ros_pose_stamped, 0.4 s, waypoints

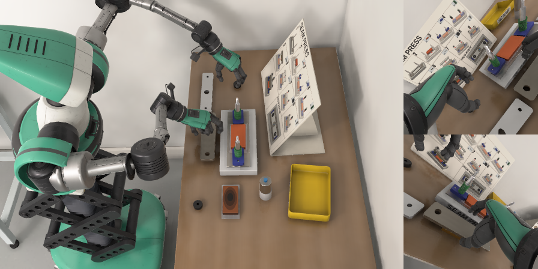R 473 134 855, 20 1 -98, 98 2 20, 71, tips 15 4 124, 24 89 126, 6 90 125, -10 40 66, -21 39 60. L 555 315 920, 0 0 -100, -93 38 0, 53, tips 15 -13 124, 23 -81 125, 6 -81 126, -10 -40 66, -21 -40 59. Base. Camera 627 -962 2227, -10 61 -78, 99 5 -9
right_pose: {position: {x: 0.4732, y: 0.1335, z: 0.8550}, orientation: {x: 0.696, y: 0.710, z: 0.074, w: 0.071}}
right_gripper: {position: 0.0708}
right_thumb: {thumb_x: 0.0151, thumb_y: 0.0036, thumb_z: 0.1244}
right_index: {index_x: 0.0236, index_y: 0.0891, index_z: 0.1259}
right_middle: {middle_x: 0.0062, middle_y: 0.0898, middle_z: 0.1255}
right_ring: {ring_x: -0.0100, ring_y: 0.0401, ring_z: 0.0659}
right_little: {little_x: -0.0211, little_y: 0.0394, little_z: 0.0595}
left_pose: {position: {x: 0.5546, y: 0.3154, z: 0.9203}, orientation: {x: 0.558, y: -0.830, z: 0.002, w: 0.001}}
left_gripper: {position: 0.0527}
left_thumb: {thumb_x: 0.0153, thumb_y: -0.0130, thumb_z: 0.1240}
left_index: {index_x: 0.0235, index_y: -0.0805, index_z: 0.1253}
left_middle: {middle_x: 0.0058, middle_y: -0.0808, middle_z: 0.1255}
left_ring: {ring_x: -0.0098, ring_y: -0.0400, ring_z: 0.0660}
left_little: {little_x: -0.0211, little_y: -0.0396, little_z: 0.0589}
base: {forward: 0.0000, left: 0.0000, turn_left: 0.000}

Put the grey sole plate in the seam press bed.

right_pose: {position: {x: 0.4679, y: 0.1372, z: 0.8496}, orientation: {x: 0.701, y: 0.706, z: 0.073, w: 0.074}}
right_gripper: {position: 0.0711}
right_thumb: {thumb_x: 0.0153, thumb_y: 0.0038, thumb_z: 0.1244}
right_index: {index_x: 0.0236, index_y: 0.0892, index_z: 0.1259}
right_middle: {middle_x: 0.0062, middle_y: 0.0900, middle_z: 0.1255}
right_ring: {ring_x: -0.0101, ring_y: 0.0401, ring_z: 0.0654}
right_little: {little_x: -0.0208, little_y: 0.0394, little_z: 0.0597}
left_pose: {position: {x: 0.5547, y: 0.3149, z: 0.9203}, orientation: {x: 0.558, y: -0.830, z: 0.002, w: 0.001}}
left_gripper: {position: 0.0530}
left_thumb: {thumb_x: 0.0153, thumb_y: -0.0124, thumb_z: 0.1243}
left_index: {index_x: 0.0235, index_y: -0.0807, index_z: 0.1256}
left_middle: {middle_x: 0.0057, middle_y: -0.0810, middle_z: 0.1256}
left_ring: {ring_x: -0.0099, ring_y: -0.0400, ring_z: 0.0662}
left_little: {little_x: -0.0215, little_y: -0.0395, little_z: 0.0583}
